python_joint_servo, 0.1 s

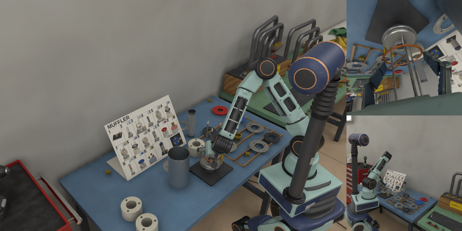R joints -17 41 63 129 -81 82 154, 330 271 133, 64 -26 -73, 38 92 1, 107. Torso joints 282. Base. Camera -637 945 1144, 74 -36 -57, -44 -90 0
arm.servo_j([-0.304, 0.707, 1.103, 2.258, -1.413, 1.436, 2.691])
arm.gripper.move(0.107)
torso.move(0.282)
base.move(0.000, 0.000, 0.000)

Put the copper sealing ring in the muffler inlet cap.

arm.servo_j([-0.346, 0.754, 1.053, 2.258, -1.453, 1.433, 2.738])
arm.gripper.move(0.103)
